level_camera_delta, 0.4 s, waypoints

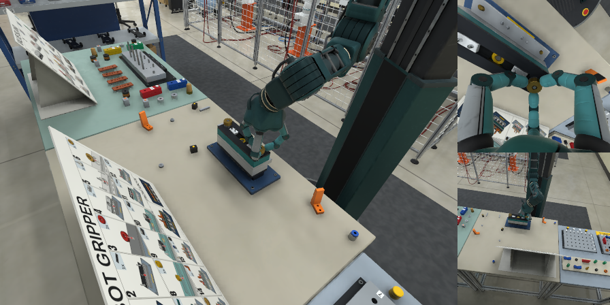R 97 444 487, 0 100 1, 65 0 -76, 25, tips 0 -20 136, 18 10 137, -19 11 136. Base. Camera 551, 2 68 73, 100 -4 0

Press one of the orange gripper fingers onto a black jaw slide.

R500469500499500501504t500497500i503502499m499500500 B500500500
